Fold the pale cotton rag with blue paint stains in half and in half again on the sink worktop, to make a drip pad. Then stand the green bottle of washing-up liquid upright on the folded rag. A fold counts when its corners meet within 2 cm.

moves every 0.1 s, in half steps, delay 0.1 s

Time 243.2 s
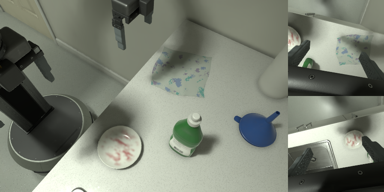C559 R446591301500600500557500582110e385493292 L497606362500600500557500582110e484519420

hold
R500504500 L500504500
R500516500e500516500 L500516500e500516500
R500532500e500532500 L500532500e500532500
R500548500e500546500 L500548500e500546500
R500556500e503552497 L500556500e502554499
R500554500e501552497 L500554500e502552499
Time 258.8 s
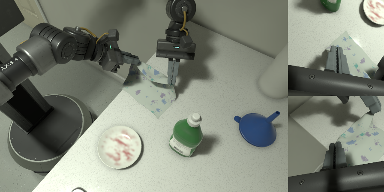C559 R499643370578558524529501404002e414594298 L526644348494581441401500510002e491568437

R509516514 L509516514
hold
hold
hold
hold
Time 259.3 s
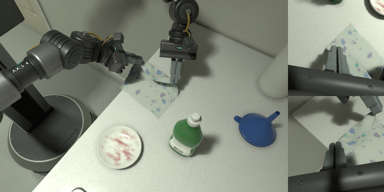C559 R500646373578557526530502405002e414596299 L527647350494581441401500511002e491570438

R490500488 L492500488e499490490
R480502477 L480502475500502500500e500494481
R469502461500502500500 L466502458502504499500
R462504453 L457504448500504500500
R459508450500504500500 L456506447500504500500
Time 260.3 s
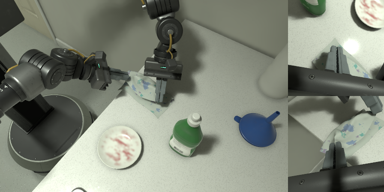C559 R487652357579558523527502404002e407598282 L514652333491581442401500516002e492571426

R483530478 L480530477
R491532490 L491532490
R499530504 L501530502
R505526509500500500514 L505524509498500501514
R503514510 L506516506
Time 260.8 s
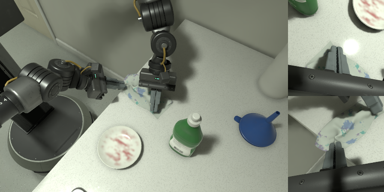C559 R486659355579557522526502403005e405603280 L511659331490581442401500517005e492576423

R498504507500500500521 L507506502500500500520
R495498506 L508498498
R495496506 L508496498
R497496505 L506496498
R497492505 L504492499
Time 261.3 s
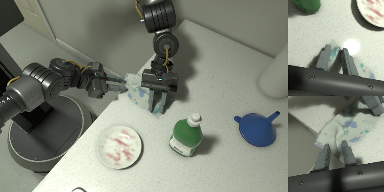C559 R485659356579557522525502403026e406604281 L513660331490581442401500517025e492577422

R494480502 L502480499
R488466495 L500466500
R476454484500504500500 L497454505
R461452470498506501500 L491450511499498503503
R439456452499510503500 L485460519495486510500
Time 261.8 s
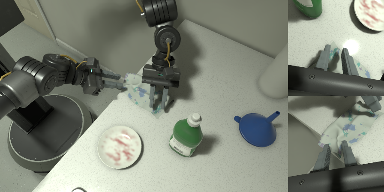C559 R481651354579557520524502403026e405599278 L513652331490581442401500516025e492572425

R419462435499514504500e476464451 L478476530489472520504
R410464425499516504500e475452453 L467488544485460528500
R407466424497516503500e482438464 L461494556483454533500e497528612
R407466424497518503500e489418478 L457498564482452535500e487532615
R408466426497518503500e495380497 L457500564480452536504e482536612
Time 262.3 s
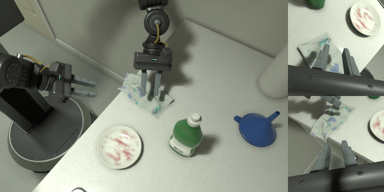C559 R460642337580559511512501401026e400587268 L505648342494572431403478486029e491576447

R415468428497516505500e498352515 L459498563480450536500
R426472435497514505500e494348529 L459498563480450536500
R442480449497512505500e494372535 L459498563480450536500
R457486463497510503500e496402535 L459500563482452535504
R477494480499506503500e499446525 L461500564482452535500
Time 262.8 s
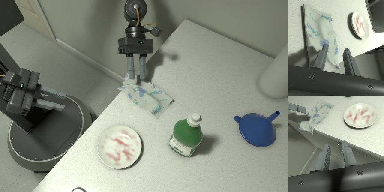C559 R444636324579561502502500400026e398557272 L495648357507559420427448456037e483584472

Re500476513 L461502564482452535500
L463504562482452535500
L465510557480452536512
L472518544475454535500
L500498500500500500500
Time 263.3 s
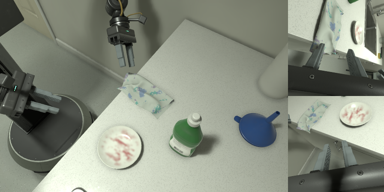C559 R442636322579561500500500400026e398554274 L489648367518553417453431445049e476589484

hold
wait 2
L498500501
R503500501
R516502504 L496500501500494500500
R534504508 L494502500500488500503
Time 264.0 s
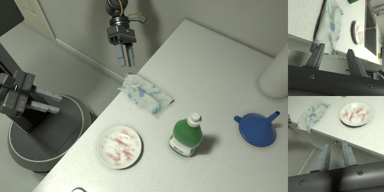C559 R443636323579562500500500400026e398555274 L489649368519553417454430445049e476589485

R560508513501500502500 L491504499500478500500
R583510518501500504500 L489506499498472501506
R601512523501500504500 L487506500495468504500
R613514526499500504500e521544514 L485508500490466509503
R618514529e528538529 L486510502483468514500
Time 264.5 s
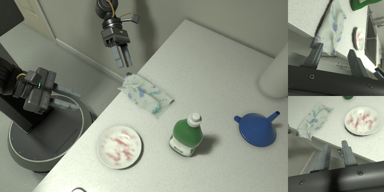C559 R461638327577564500500500400026e400566272 L486650368534552422467429438059e477593482

R618514529501498504500e533534538 L489512504478470517504
R613518528501498504500e533532544 L491512505476472518500
R611522526 L490512503474472518503
R605526522501500502500 L490512503474470518500
R598528520501500502500 L493512504474470517504
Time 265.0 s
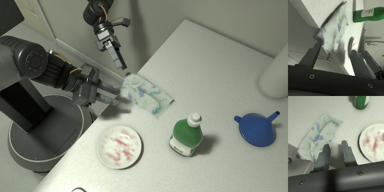C559 R488643333575566500500500400026e408574283 L484653369546544423493415448065e476605480

R590530520501500502500 L493514504474472517500
R583530518499500503500 L493520504474474517504
R565524515 L495526504473478515500
R545516511500500500500 L497532503474482512500e482566476
R523508506 L497528503480486508500
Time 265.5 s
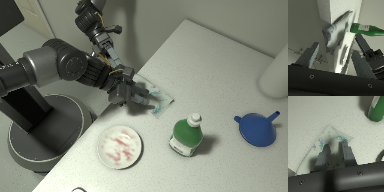C559 R509650338573568500500500400026e414582297 L482658370557534425517406470073e473622475

L498520501487490504500
L497512499
L499504498498498501503
L500500500
hold
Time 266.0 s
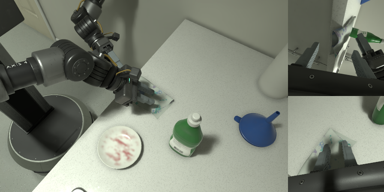C559 R510650338573568500500500400026e415582298 L482661370560531426520405476076e471627473

hold
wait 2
R501506502
R503516503
R505528503
R507532502
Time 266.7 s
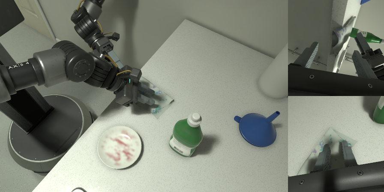C559 R511653338573568500500500400026e415584299 L482661370560531426520405476076e471627473

R505534503501500502500
R505530503
R506524505
R505514503
R504506501
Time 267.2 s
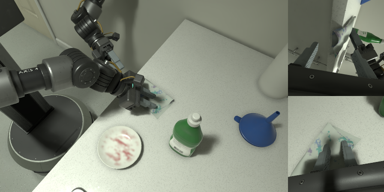C559 R512660339573569500500500400026e416589302 L482661370560531426520405476076e471627473

hold
R502502499
R502502499
R502504499
R502502499
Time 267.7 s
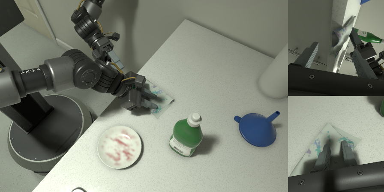C559 R513661339573569500500500400026e416590303 L482661370560531426520405476076e471627473

R502502499
hold
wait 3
R502502499
hold
hold
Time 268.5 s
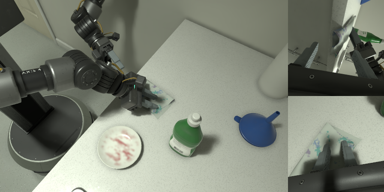C559 R513661339573568500500500400026e416590303 L482661370560531426520405476076e471627473

hold
R503502501
hold
hold
R500504500
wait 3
R500504500500500500493
hold
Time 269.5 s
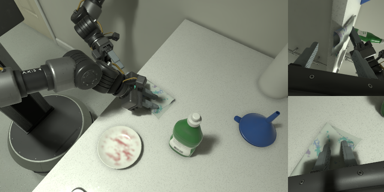C559 R514661339573568500500500400026e416590303 L482661370560531426520405476076e471627473

hold
hold
R500504500501498502493
hold
hold
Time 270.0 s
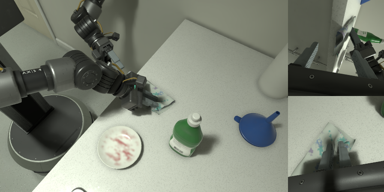C559 R514661339573568501501500400013e416590303 L482661370560531426520405476076e471627473

hold
R500504500500500500494
R500504500500500500494
R498504501498500501495
hold
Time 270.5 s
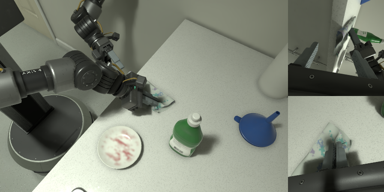C559 R514661339573568500500500400004e416590303 L482661370560531426520405476076e471627473

hold
R500504500501500502500
hold
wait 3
R502504499
hold
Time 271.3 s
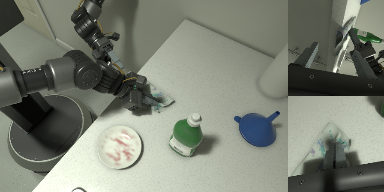C559 R514661339573568500500500400002e416590303 L482661370560531426520405476076e471627473

R501504497
R501502497
R503500497
R503492497
R502482499
R502476499
